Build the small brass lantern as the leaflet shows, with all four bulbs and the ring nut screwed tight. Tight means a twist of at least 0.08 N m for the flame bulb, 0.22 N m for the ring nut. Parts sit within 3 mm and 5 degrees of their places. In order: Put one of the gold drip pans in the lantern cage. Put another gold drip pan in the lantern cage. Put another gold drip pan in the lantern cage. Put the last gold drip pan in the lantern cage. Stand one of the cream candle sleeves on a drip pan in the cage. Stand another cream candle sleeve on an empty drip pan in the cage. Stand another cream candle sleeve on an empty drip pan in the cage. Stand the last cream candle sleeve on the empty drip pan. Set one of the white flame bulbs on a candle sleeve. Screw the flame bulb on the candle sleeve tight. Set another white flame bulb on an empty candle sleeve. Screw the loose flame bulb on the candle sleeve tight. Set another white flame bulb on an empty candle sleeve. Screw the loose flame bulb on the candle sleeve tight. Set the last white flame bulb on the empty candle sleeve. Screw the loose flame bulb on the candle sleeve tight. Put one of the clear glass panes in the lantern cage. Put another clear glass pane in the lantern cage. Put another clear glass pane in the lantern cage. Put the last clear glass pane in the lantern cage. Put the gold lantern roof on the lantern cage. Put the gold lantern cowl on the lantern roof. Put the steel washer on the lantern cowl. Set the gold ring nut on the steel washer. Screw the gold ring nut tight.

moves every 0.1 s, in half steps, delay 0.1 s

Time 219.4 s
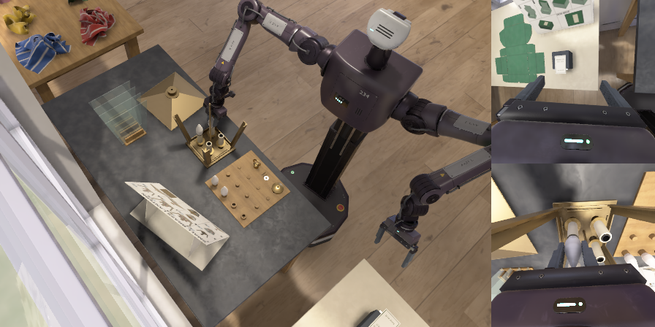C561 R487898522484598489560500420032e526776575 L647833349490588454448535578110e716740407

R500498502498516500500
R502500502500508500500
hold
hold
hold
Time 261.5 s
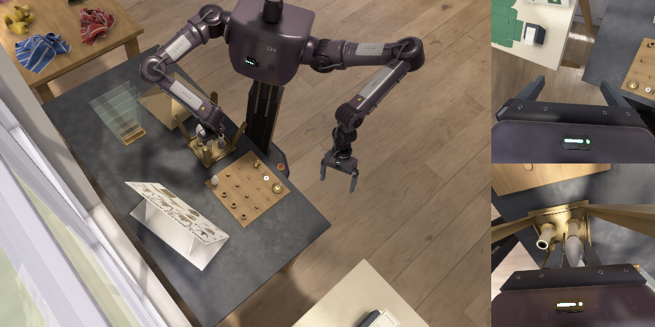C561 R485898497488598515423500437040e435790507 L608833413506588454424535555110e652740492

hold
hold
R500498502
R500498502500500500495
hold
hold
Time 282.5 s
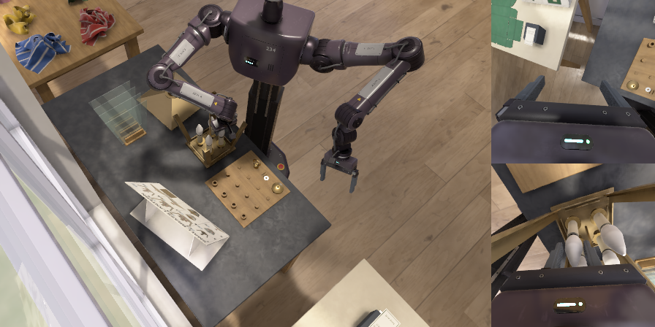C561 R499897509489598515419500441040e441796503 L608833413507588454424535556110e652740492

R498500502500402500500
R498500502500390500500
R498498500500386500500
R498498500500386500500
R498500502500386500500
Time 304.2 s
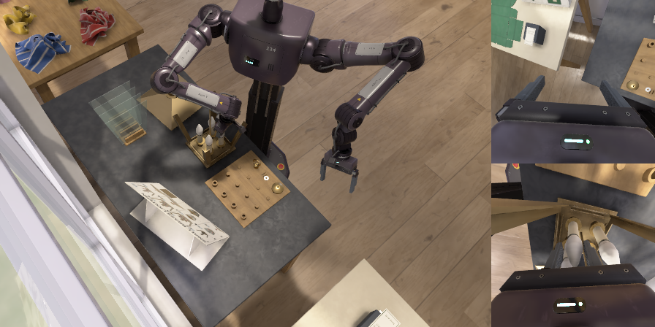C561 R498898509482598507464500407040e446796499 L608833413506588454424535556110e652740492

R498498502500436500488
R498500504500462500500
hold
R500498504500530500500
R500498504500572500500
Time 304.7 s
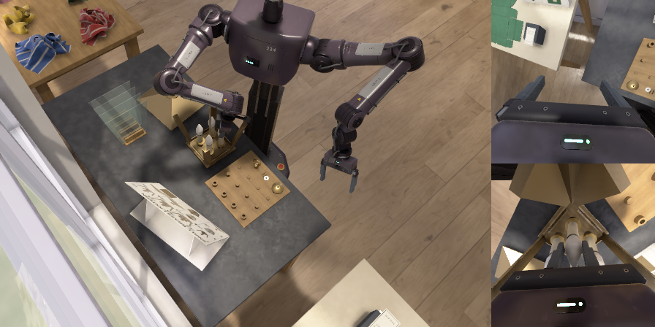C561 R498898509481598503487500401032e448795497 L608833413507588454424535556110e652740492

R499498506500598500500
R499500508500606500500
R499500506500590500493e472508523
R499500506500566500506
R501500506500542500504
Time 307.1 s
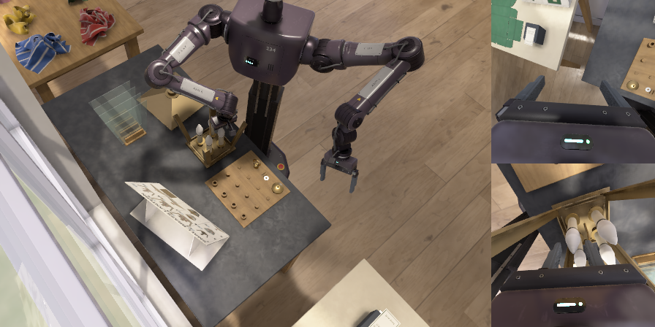C561 R498887508491598517412500452046e439784502 L608833413506588454424535556110e652740492

R453444443501532492500e449434543
R428450441499538492500e441440562
R410458453497540494500
R400464474493540493500
R393468489490540495500
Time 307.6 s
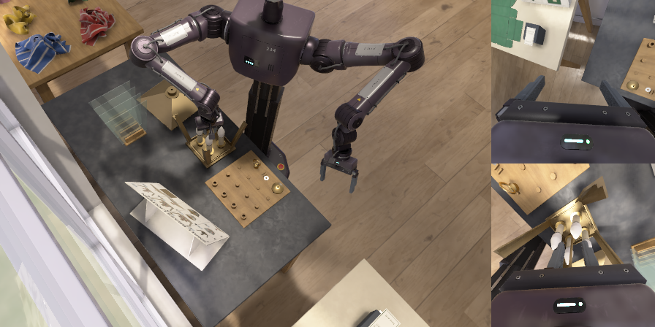C561 R481873494503599516401506484033e421771522 L607833413506588454424535556110e652740492

R389472505490538499500
R390476513488536501500
R392478519488534501500
R389478525488534501500
R389478529488536503500
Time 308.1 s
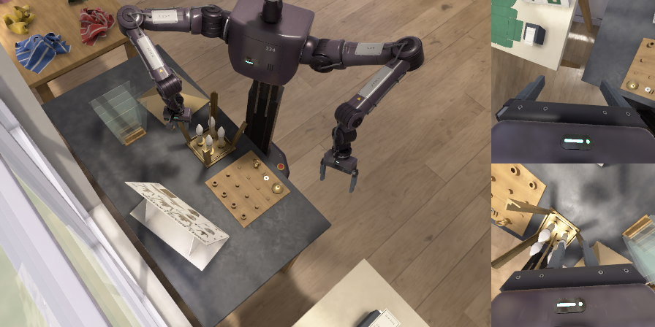C561 R450866496509600503402508519033e412772559 L608833413506588454424535556110e652740492

R390480533488536503500
R392480537488536503500
R393482542489536505500
R393486542489538505500
R395490544489538505500
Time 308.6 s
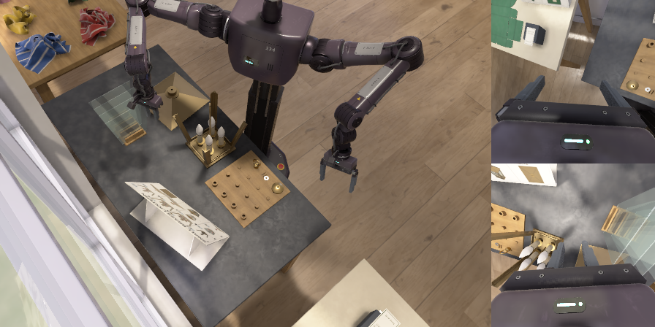C561 R419860505505599488414510550033e417779588 L607833413507588453424535556110e652740492

R395494548489536505500
R401504548491534505500e522518538
R415518546493530505500e517516528
R438530534496520504500
R466540523498510502500
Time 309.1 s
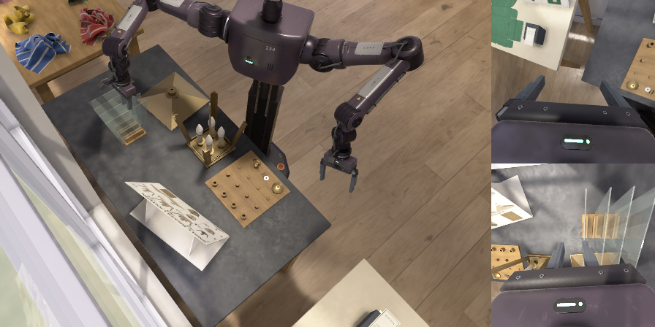C561 R392863518496598480434513574033e423783599 L607833413507588454424535556110e652740492

R485538511500506502500
R498526504
R504514500500500502500
hold
hold
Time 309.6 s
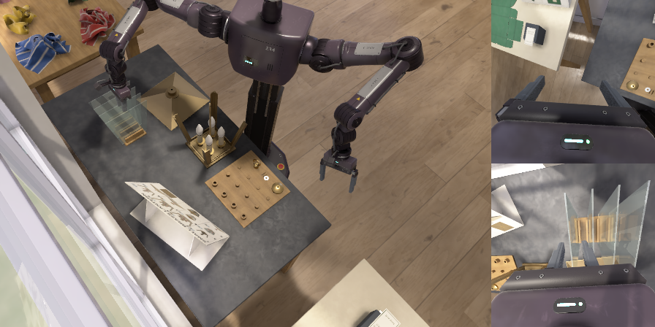C561 R389870519495598480436512576033e423783598 L607833413507588454424535556110e652740492

hold
hold
hold
hold
R502498500
R504498500
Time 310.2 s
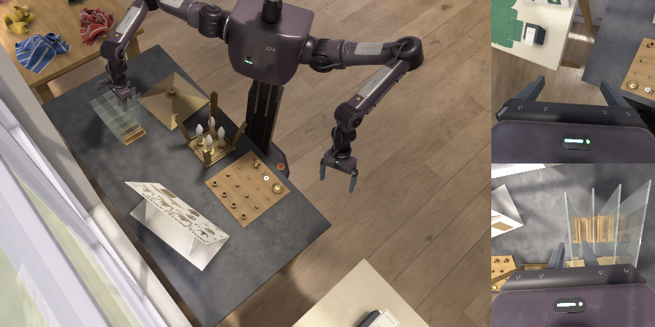C561 R389870519495598480436512576033e423783598 L607833413507588454424535556110e652740492

hold
hold
hold
R504516500506500505500
R508534499511500509500
R508544497511500511500
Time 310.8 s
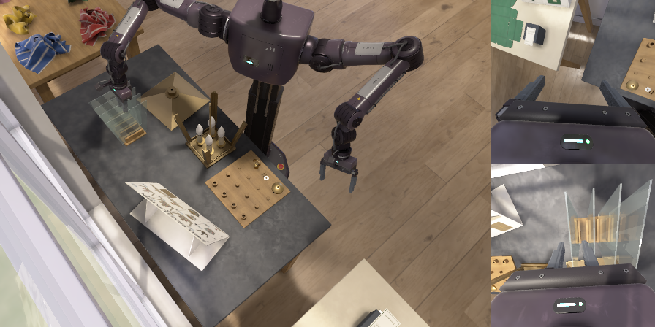C561 R390873519493598483436508577033e421782595 L607833414507588453424535555110e652740492

R506548499509500509500
R504548500506500505500
R504544502
R504532502500500502500
R502518502500500502467
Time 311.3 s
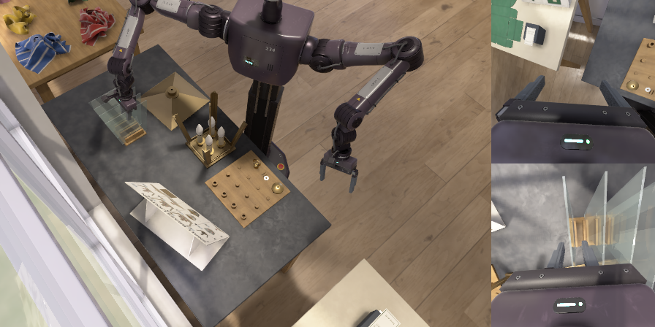C561 R391886519487599489436500577033e418780588 L607833413507588454424535556110e652740492

R502508502
hold
R502500500
hold
hold
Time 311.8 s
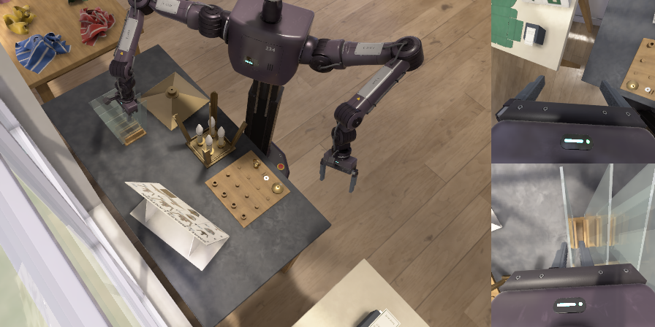C561 R391888519487598489436500577007e417780587 L607833413507588454424535556110e652740492

hold
hold
hold
R502478500
R502458500
R502444502
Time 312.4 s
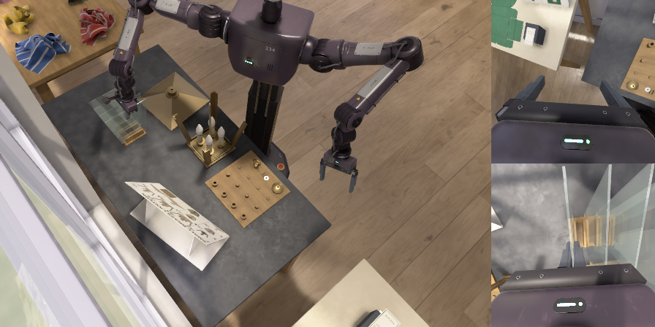C561 R391884518487598489436500577003e418780589 L607833413507588454425535556110e652740492

R506440501
R515440489500502500500
R528442477
R551448455500504500500
R573452435500506500500
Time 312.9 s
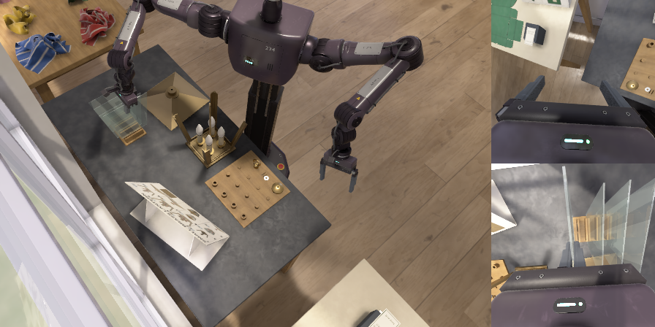C561 R397869513487599489438500578003e419780590 L607833414507588453424535555110e652740492

R586458426500504500500
R592464429500504500500
R593466433500504500500
R595468435500504500500
R597468439
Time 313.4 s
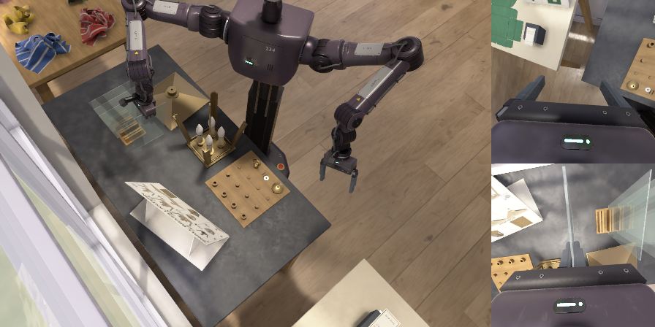C561 R422859493486599490441500581003e412775569 L607833413507588454424535555110e652740492

R600466442500502500500e497466393
R604466446500504498500e507444390
R605464454500504500500e521426390
R606460466500504502500e537420393
R608458481500506500500e550418402
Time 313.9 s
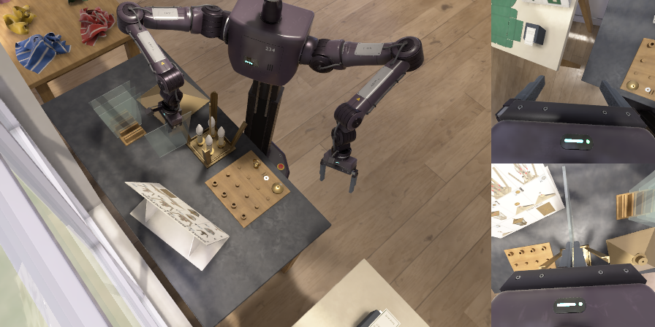C561 R450850479485598491444499583003e416759539 L607833413507588454424535555110e652740492

R611460499502506500500e559420413
R611464515504504502500e570422421
R609476533504504502500e573436429
R606492545504502500500e569464433
R602518548504494500500e566496424
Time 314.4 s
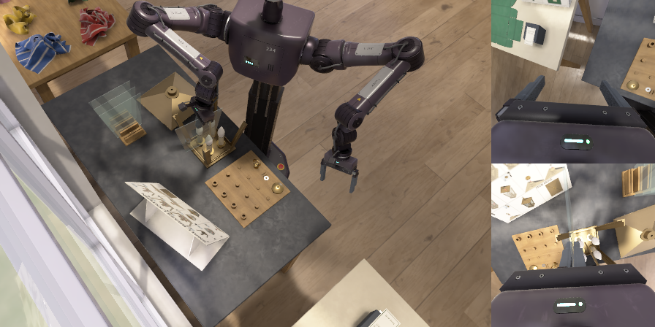C561 R481843484483598495447495585003e435741518 L608833413507588454424535555110e652740492

R594546544506488503500e573518411
R575568530504484502500e575536413
R559580514504484500500e572552425
R536578506504490500500e554552445
R516568502504494502500e536550461
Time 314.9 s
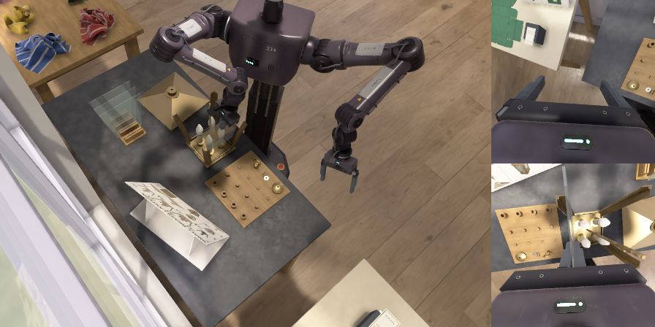C561 R500862490480598497437490577003e454751496 L608833413506588454424535556110e652740492

R506558501504498502500e519556472
R502554500504500504500
R500552500504500504500
R502548500504500502500
R502536500
